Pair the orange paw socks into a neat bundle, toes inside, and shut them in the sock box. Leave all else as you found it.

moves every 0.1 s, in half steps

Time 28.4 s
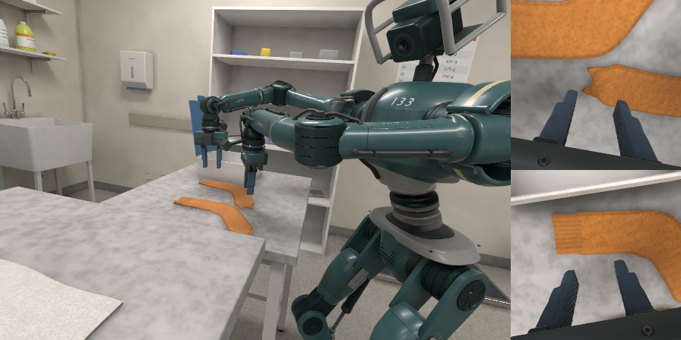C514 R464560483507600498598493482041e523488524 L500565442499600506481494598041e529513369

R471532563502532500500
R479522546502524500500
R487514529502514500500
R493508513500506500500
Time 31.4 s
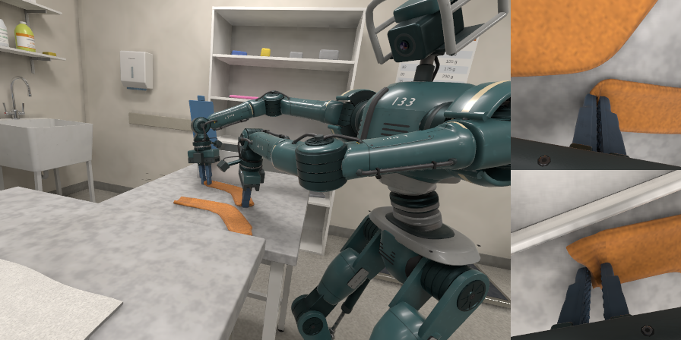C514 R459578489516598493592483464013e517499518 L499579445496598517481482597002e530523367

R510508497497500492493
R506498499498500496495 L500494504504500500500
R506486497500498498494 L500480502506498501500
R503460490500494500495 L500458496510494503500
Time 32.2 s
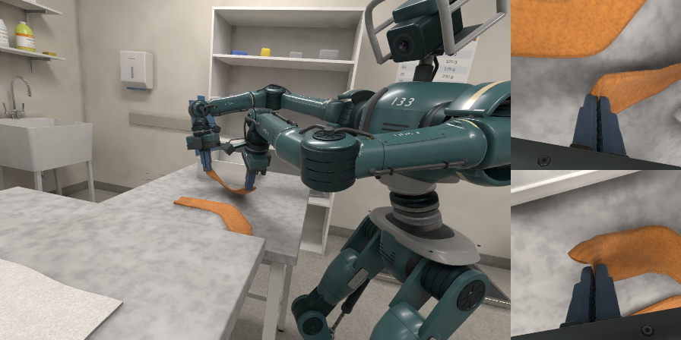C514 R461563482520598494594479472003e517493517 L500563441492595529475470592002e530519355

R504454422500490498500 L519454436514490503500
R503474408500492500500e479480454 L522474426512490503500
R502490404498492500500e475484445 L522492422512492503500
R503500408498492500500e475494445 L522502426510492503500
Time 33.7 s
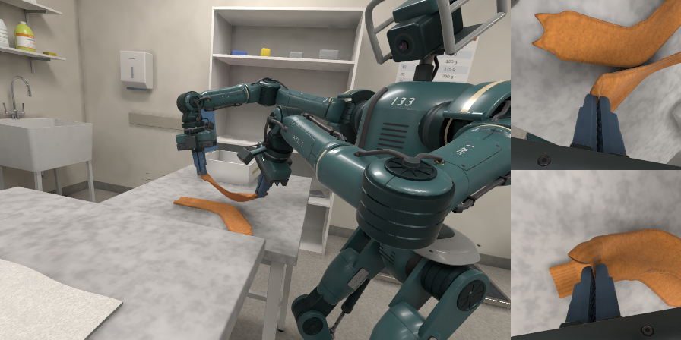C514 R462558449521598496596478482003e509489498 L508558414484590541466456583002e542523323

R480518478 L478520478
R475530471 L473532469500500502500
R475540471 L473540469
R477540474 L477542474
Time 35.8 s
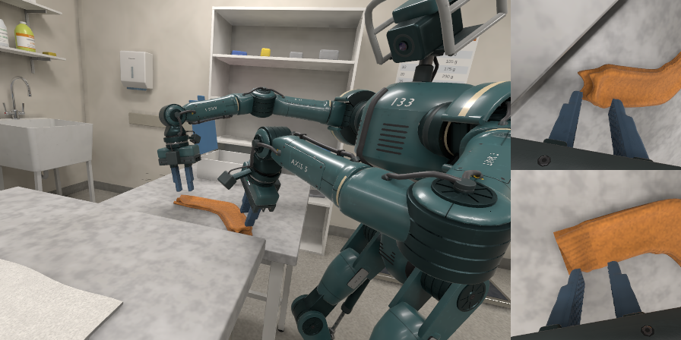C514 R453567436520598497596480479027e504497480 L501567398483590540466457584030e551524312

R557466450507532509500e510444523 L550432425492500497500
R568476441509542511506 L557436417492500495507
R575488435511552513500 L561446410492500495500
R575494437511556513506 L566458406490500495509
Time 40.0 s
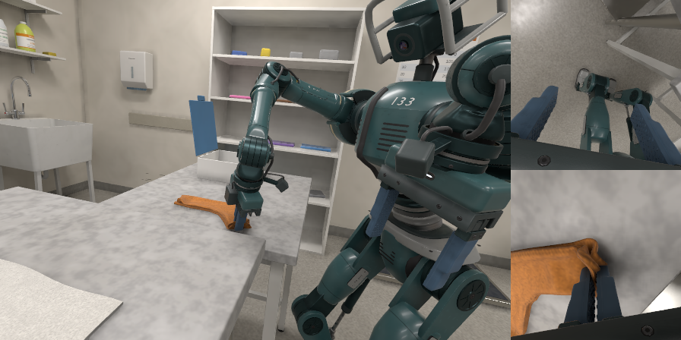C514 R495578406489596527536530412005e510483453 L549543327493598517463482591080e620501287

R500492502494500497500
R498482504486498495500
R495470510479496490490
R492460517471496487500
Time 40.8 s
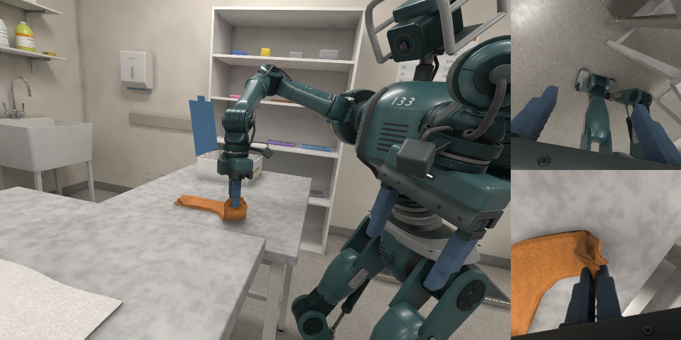C514 R491566414505600492546490412004e508480483 L549543327493598517463482591080e620501287

R478492542468486483500
R478500542470486483500
R478510540470488481500
R480518536470490481500
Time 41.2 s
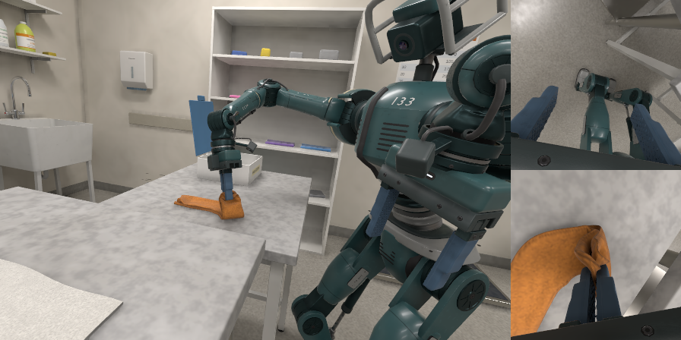C514 R486566422518595473550468420004e509490501 L549543327493598517463482591080e620501287

R485524529470492479500
R490526521470492481500
R495524512475496485500
R495518506483498490522
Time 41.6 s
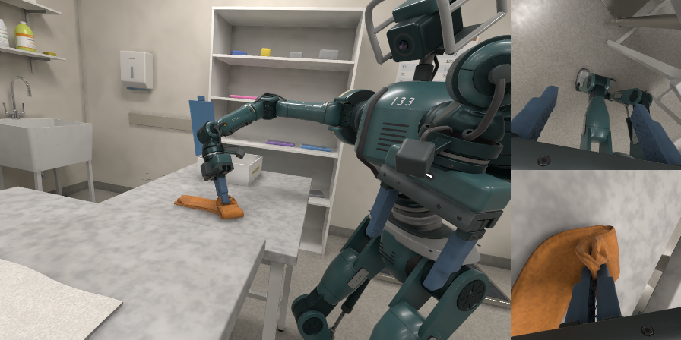C514 R484571427532584456548446431004e511502508 L549543327493598517463482591080e620501287

R498508502
R500502502498500498500
hold
hold
hold
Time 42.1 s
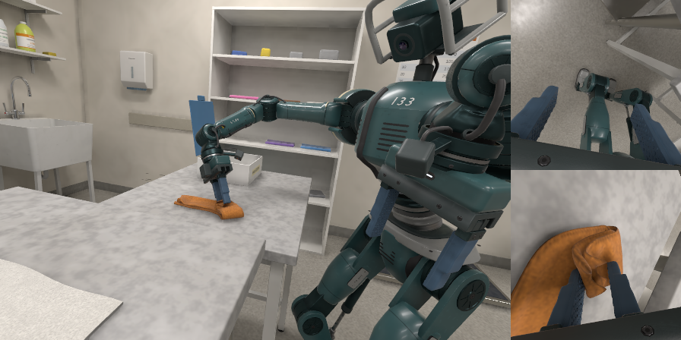C514 R484572427534581453547442433026e511504508 L549543327493598517463482591080e620501287

R498492504
R493482507
R482468514502496502500
R472458521503490506504
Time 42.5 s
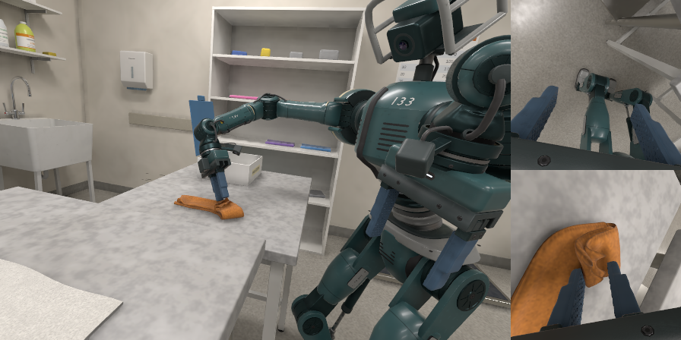C514 R481567430534582454549443434027e512502509 L549543327493598517463482591080e620501287

R457454526507478511500
R445460527512466517505
R437474524516456524500
R435488524519450528505
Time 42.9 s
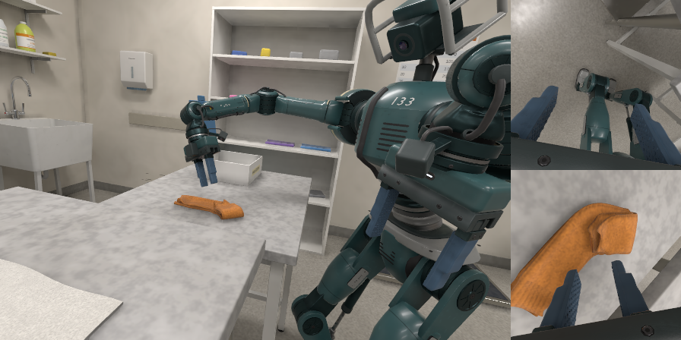C514 R471560434532589468568454443035e509497502 L549543327493598516463482591080e620501287

R435498524519448530500
R435504522519448530504
R435510522517452528500
R436512518516460524500
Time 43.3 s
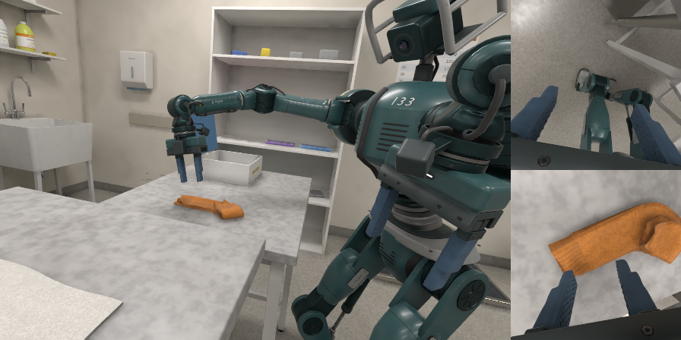C514 R457561439520597490592478469044e506496490 L549543327493598516463482591080e620501287

R450512515511472515500
R467510509507482509500
R483506504503492506500
R494504501
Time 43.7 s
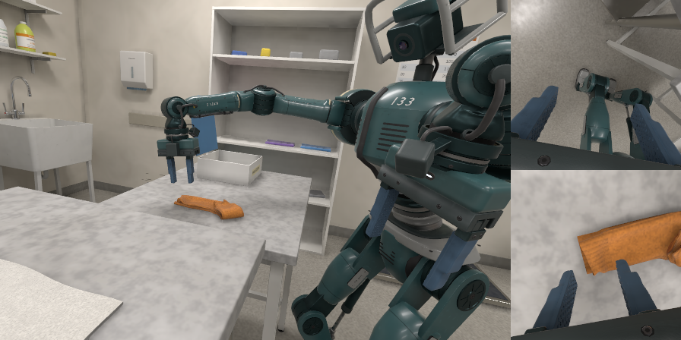C514 R449563441513599498598487483044e505497483 L549543327493598517463482591080e620501287

hold
R500500500
R500502498
R502516496
R503536494
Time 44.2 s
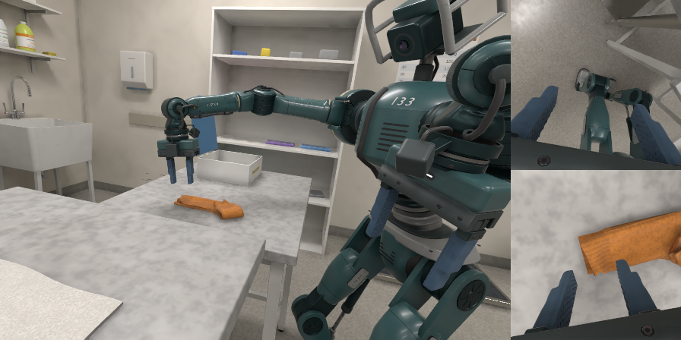C514 R449564441512599498598487482044e505498484 L549543327493598517463482591080e620501287

R503554494
R503560494
R502552498
R502536500
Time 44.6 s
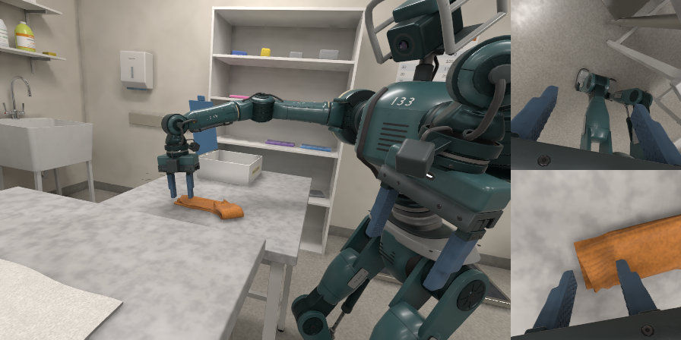C514 R450575440513599498598487482044e504504482 L549543327493598517463482591080e620501287

R500520500
R500510500
R500506500
R502508500
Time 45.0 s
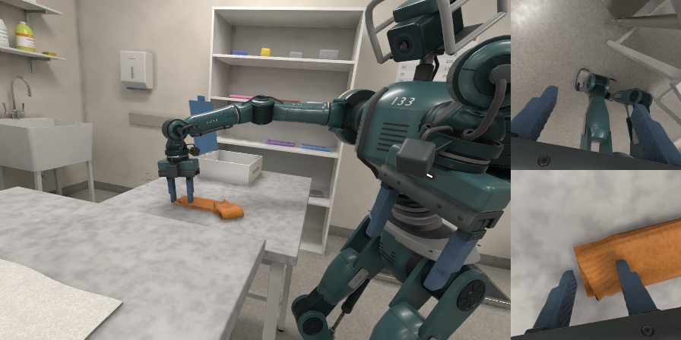C514 R450578440512599498598488482044e504505482 L549543327493598517463482591080e620501287

hold
hold
R508508499499500492488
R514506497497500486475
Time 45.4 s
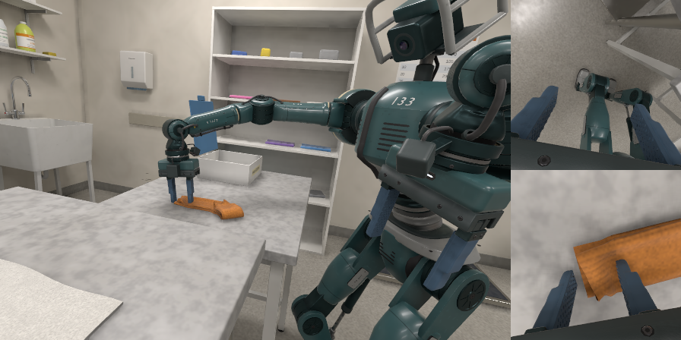C514 R450578440512599498598488482044e504505482 L549543327493598517463482591080e620501287

R521508496496500479500
R523506494496500478466
R523506494498498480500
R521504494498498484500
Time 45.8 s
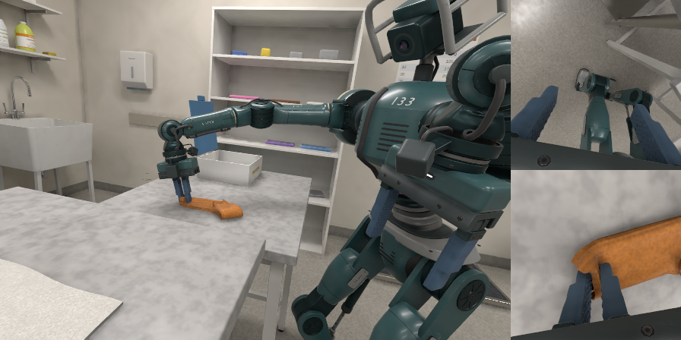C514 R453578439524597495595476482012e504508477 L549543327493598516463482591080e620501287

hold
R506502499
R504492498502502504500
R506478497503504510500
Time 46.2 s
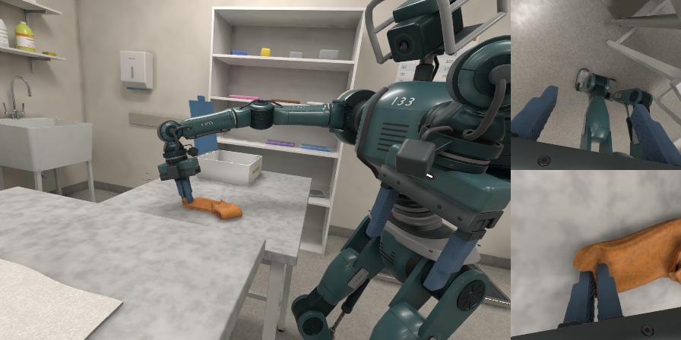C514 R455578439529596495594471483006e504508477 L549543327493598517463482591080e620501287

R513460493504508521500
R521450490507512527500
R530448485507518529500
R536456480507522529500
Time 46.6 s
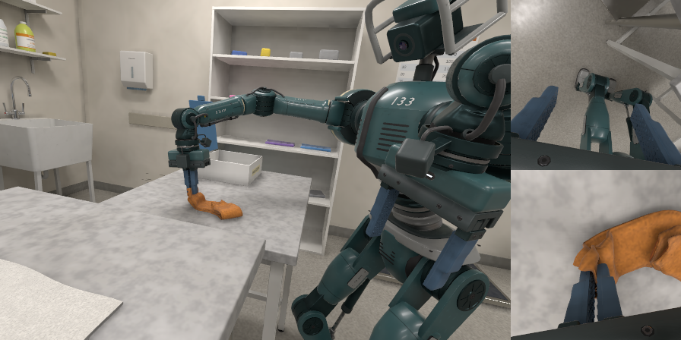C514 R458570437513599498596487475005e506497490 L549543327493598517463482591080e620501287

R541464476507524527500
R545472476510526523500
R545480474512528521500
R545488474512528521500
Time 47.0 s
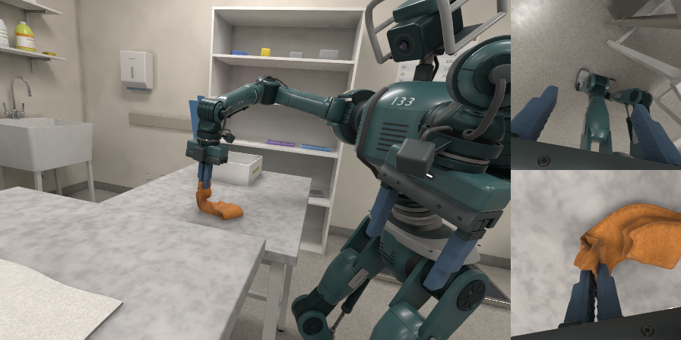C514 R468562432492600505589510456005e508487494 L549543327493598517463482591080e620501287

R545494474512528521500
R545500474512528519500e500468458
R543506474514528520500
R543514476516528520500
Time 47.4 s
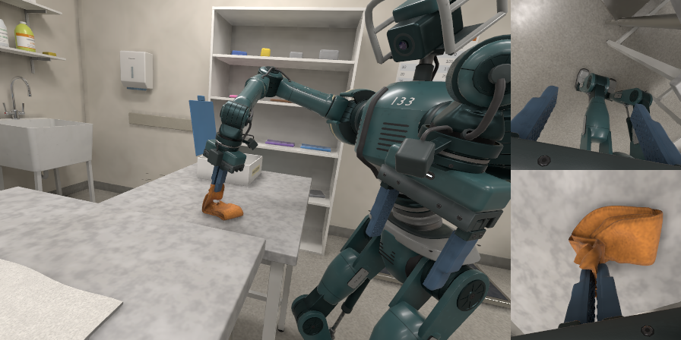C514 R477561427480597515578525443005e508481485 L549543327493598516463482591080e620501287

R540522478518526520500
R536528482520524520500
R528532485522520520500
R521536488522514520500
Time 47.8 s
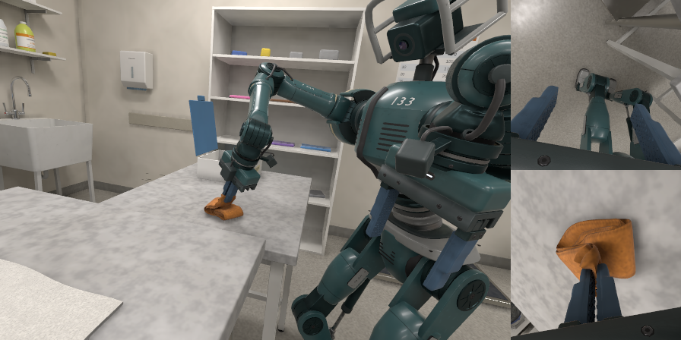C514 R485567423469588535560547435005e508481469 L549543327493598516463482591080e620501287

R513530491516508516500
R509522495511504511521
R502510498505502507500
hold
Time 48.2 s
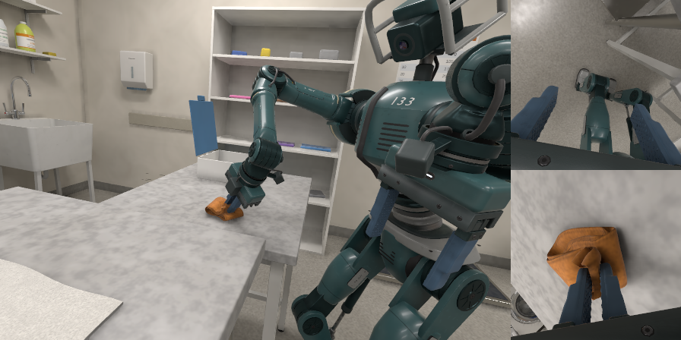C514 R487572421463582544553557437011e508484460 L549543327493598516463482591080e620501287

hold
hold
hold
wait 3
R504492496
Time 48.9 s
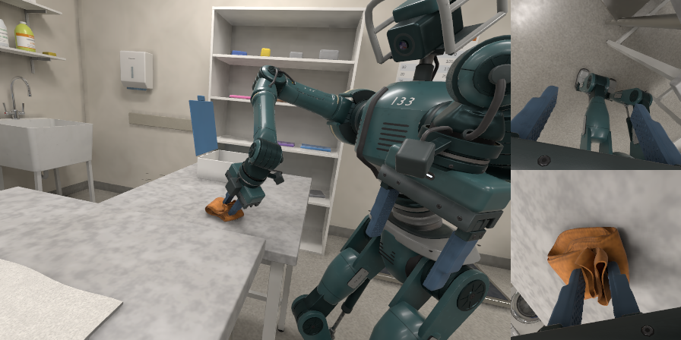C514 R487572421463582544552558437026e508484460 L549543327493598517463482591080e620501287

R507484493
R511468487500498498500
R514456483500494496509
R510444485499482492500
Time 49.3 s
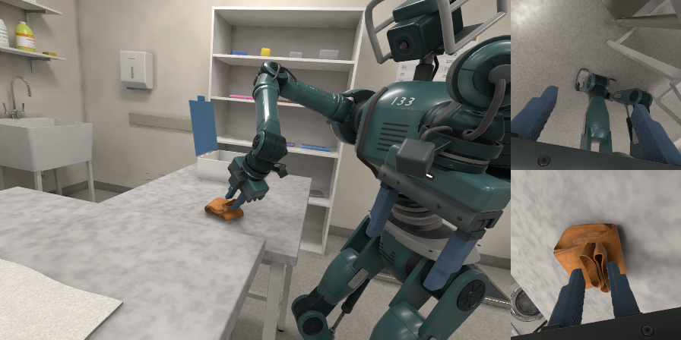C514 R490566419463582543554557438028e509481460 L549543327493598517463482591080e620501287

R505442490497470486519
R498448498498458480500
R494460501496450476516
R492476503497444474500
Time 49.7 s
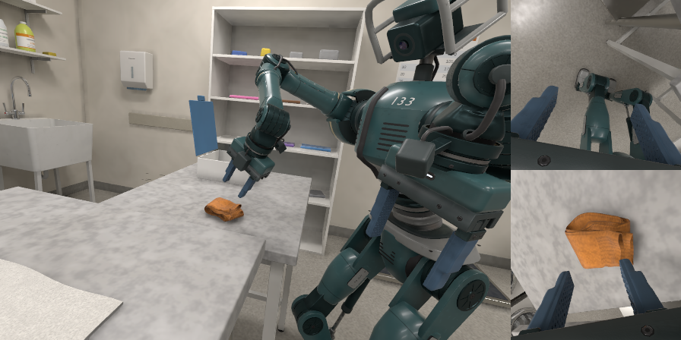C514 R490556418463587533573549453051e510474470 L549543327493598517463482591080e620501287

R494490503497442474515
R496498504497442474500e501504554
R498502504497444474516
R498504504497442474500
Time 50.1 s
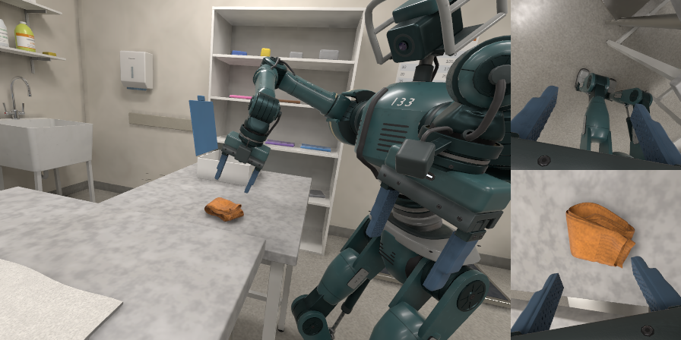C514 R488554419471594517594532488075e510475481 L549543327493598517463482591080e620502287

R498504504497442474517
R497504506497442474500
R497504508497444474513
R497510510498446476500
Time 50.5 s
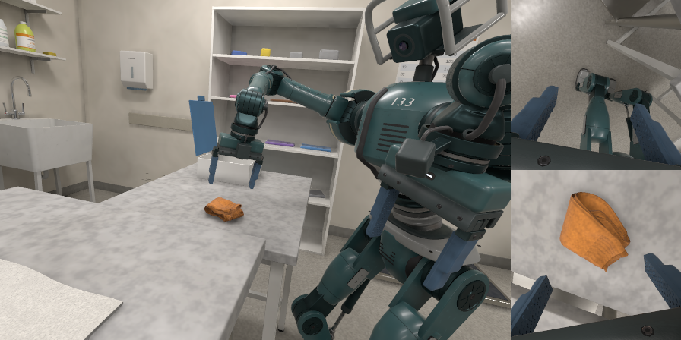C514 R488555420487599504594511533106e509481490 L549543327493598517463482591080e620502287

R497512510498452478504
R497512510498464482500
R497508506499478490500
R498504504500490496500
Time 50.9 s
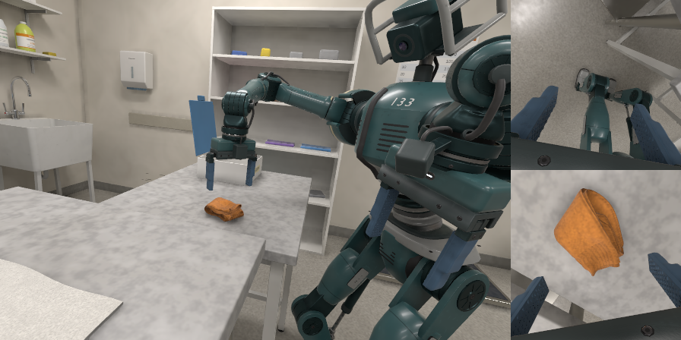C514 R487557422499600501582500557110e508485493 L549543327493598516463482591080e620502287

R500502500500496498500
R500500500
hold
R498502502
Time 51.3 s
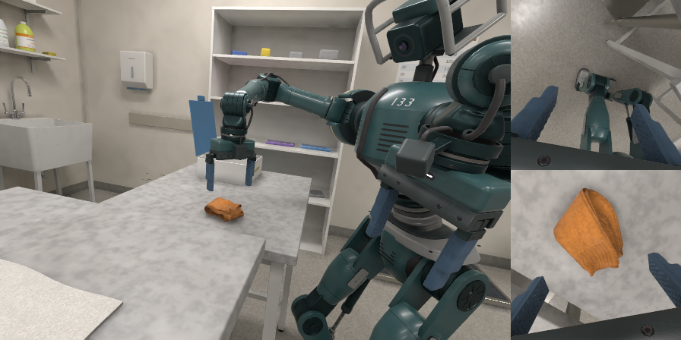C514 R487557422500600501581500558110e508486493 L549543327493598517463482591080e620502287

R491516507
R485534513
R480554518
R478566518e496526504
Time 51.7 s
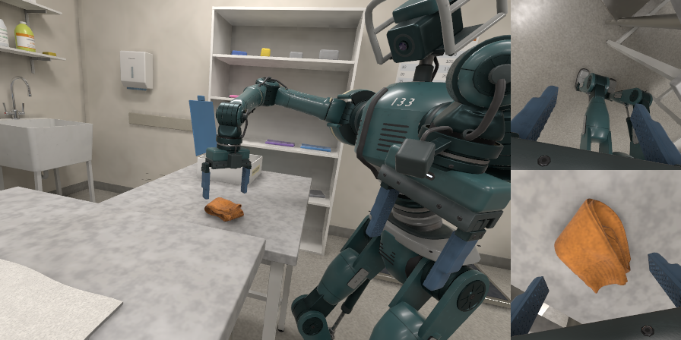C514 R484565425500600501581499558110e507489493 L549543327493598517463482591080e620502287

R485570513
R493564505498500502460
R500546500498500502460
R500528500500500500460
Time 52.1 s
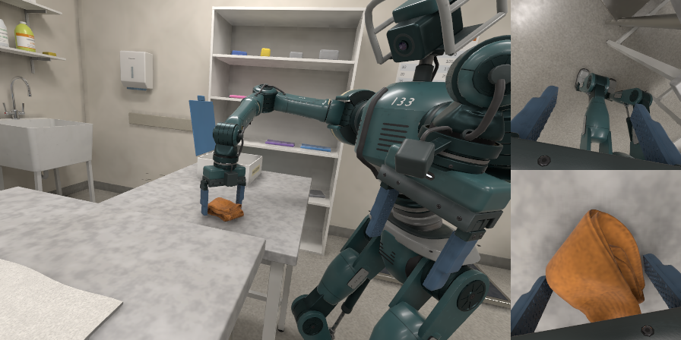C514 R482577426500600500581500558095e506495493 L549543327493598516463482591080e620502287

R500512500500500500460
R500504500500500500460
R500500500500500500460
R500500500500500500490
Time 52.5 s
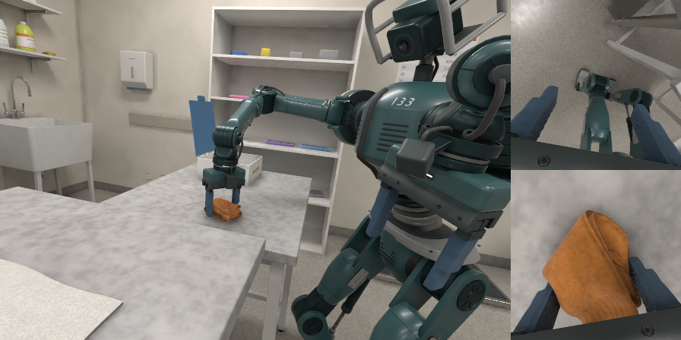C514 R482578426500600500581500558068e506496492 L549543327493598517463482591080e620502287

R500500500500500500490
R500498500500502500490
R500498500500502500490
R500500500500500500490
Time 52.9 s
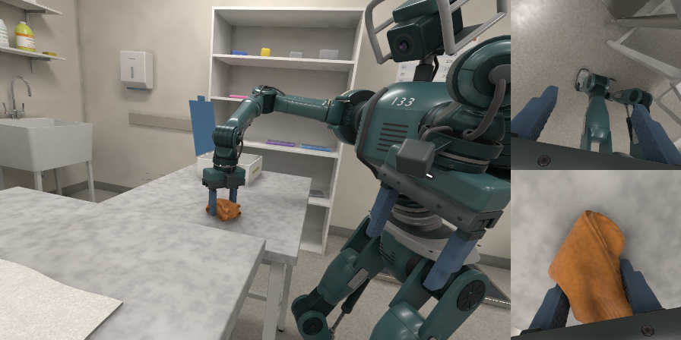C514 R482578426500600500582500557050e506496493 L549543327493598517463482591080e620502287

R500500500500500500490
R500500500500500500490
R500500500500500500490
R500500500500500500490
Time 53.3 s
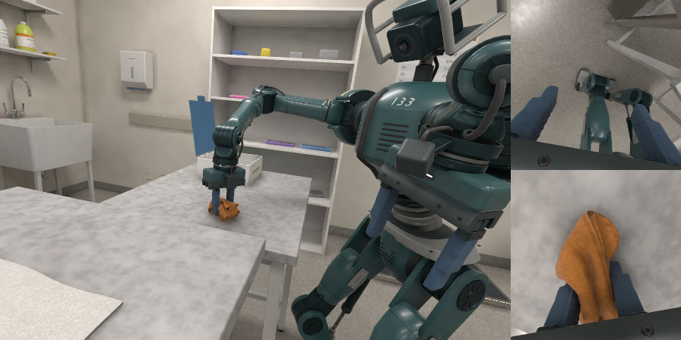C514 R482578426500600500582500558026e506496493 L549543327493598517463482591080e620502287

R500500500500500500490
R500500500500500500490
R500502500500500500490
hold
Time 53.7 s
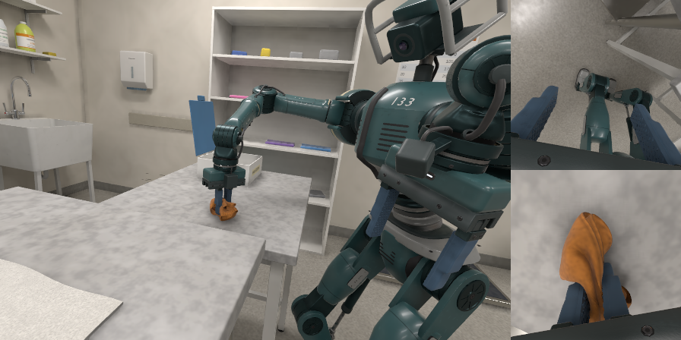C514 R482578426500600500582500557013e506496493 L549543327493598517463482591080e620502287

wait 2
R500500500500500500497
hold
R500492500
R500480504
R499462514500496500500
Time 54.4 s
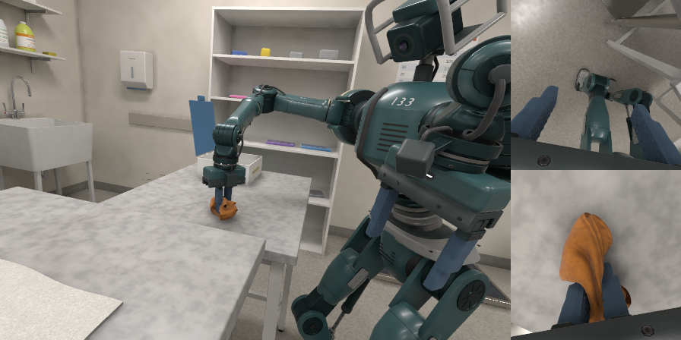C514 R482577426500600500582500557013e507495493 L549543327493598517463482591080e620502287

R501446528500494500500
R503436549500490500500
R503432567500486500500
R506434581500482500500
